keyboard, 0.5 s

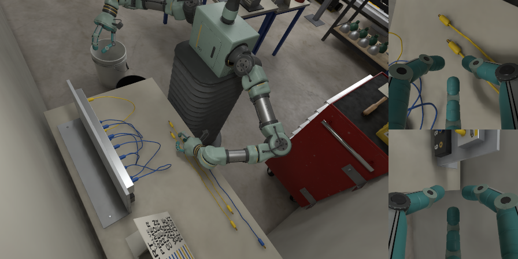R -286 724 847, -22 66 -72, -91 -40 -8, 26, tips 0 -21 147, 18 11 146, -18 11 146. L 130 954 554, -43 63 65, 90 39 21, 26, tips 0 21 147, 18 -11 147, -18 -10 147. Base. Camera 1018, 17 83 54, 98 -20 0

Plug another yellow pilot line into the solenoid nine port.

L> a28 f29 w38 x1
